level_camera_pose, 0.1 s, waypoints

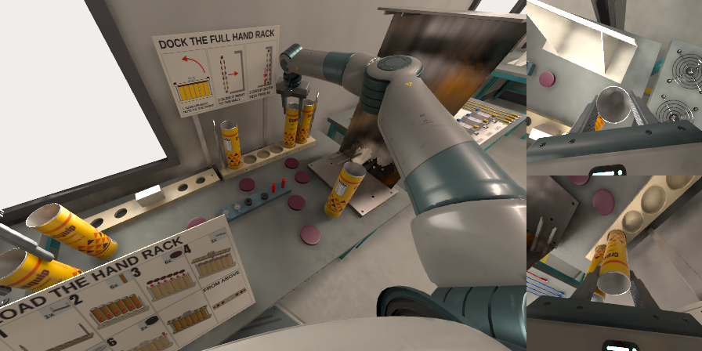R 142 409 787, 16 93 34, -90 0 44, 62. L -516 423 106, 30 94 -17, -51 0 -86, 63. Base. Camera 624, 0 73 68, 100 0 0
R536602447516593534410500544062 L371606277530594483449500414063 B500500500

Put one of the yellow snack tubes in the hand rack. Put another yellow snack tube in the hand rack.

R536602447517593533411500545052 L371604277530594483450500413055
